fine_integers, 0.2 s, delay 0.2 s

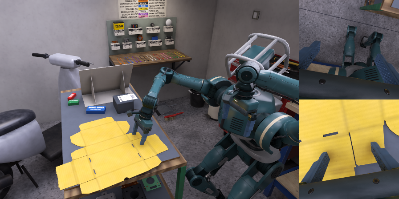R 566 -143 880, 32 4 -95, 14 -99 0, 84. L 289 202 1131, 0 0 -100, 0 -100 0, 110. Base. Camera 822 691 1596, -31 -82 -49, -94 35 1
56629,-14334,87955,-30697,-2136,-5090,8393,28919,20158,113148,31407,1,-1,11000,0,0,0

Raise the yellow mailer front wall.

53562,-14415,87549,-29774,-3431,-7407,8400,28933,20131,113153,31415,2,1,11000,-5,8,1
